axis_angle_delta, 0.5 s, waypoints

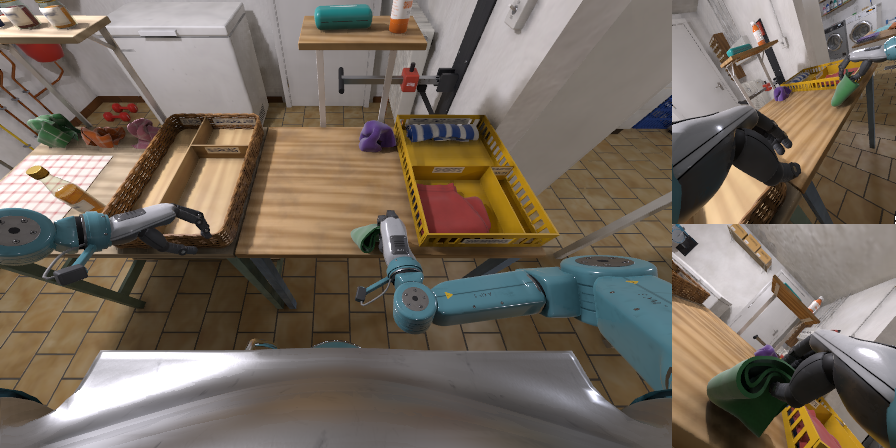R 418 -116 106, 65 0 -76, 76 0 65, 10, tips 16 33 123, 21 58 125, 4 59 124. L 353 295 162, -2 -40 -92, -84 50 -20, 25, tips 15 -27 124, 21 -67 126, 4 -67 126. Base. Head 0 57. Camera 127 0 583, 54 0 -84, 0 -100 0

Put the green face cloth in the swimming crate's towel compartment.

right position: 1.0 0.0 3.4; rotation: 0.00 1.00 0.02 5.5; gripper: 0.0; thumb: 0.0 0.8 -0.2; index: 0.0 -0.6 -0.2; middle: 0.0 -0.2 -0.1
left position: 0.0 0.0 0.0; gripper: 2.4; thumb: 0.0 -0.1 0.0; index: 0.0 0.0 0.0; middle: 0.0 0.1 0.0
base: 0.0 0.0 0.0
